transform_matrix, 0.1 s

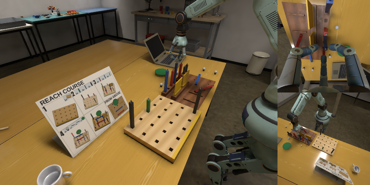R 519 -102 967, 0 0 -100, 88 -47 0, 33, tips 0 -24 147, 21 12 146, -21 12 147. Base. Camera 182 848 1373, 47 -67 -58, -82 -57 -1
matrix: 0.475 0.880 0.000 0.519 0.880 -0.475 0.002 -0.102 0.002 -0.001 -1.000 0.967; gripper: 0.033; thumb: 0.000 -0.024 0.147; index: 0.021 0.012 0.146; middle: -0.021 0.012 0.147
base: 0.000 0.000 0.000

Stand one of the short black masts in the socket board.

matrix: 0.705 0.709 -0.004 0.519 0.709 -0.705 0.000 -0.155 -0.003 -0.002 -1.000 0.963; index: 0.022 0.012 0.146; middle: -0.022 0.012 0.146
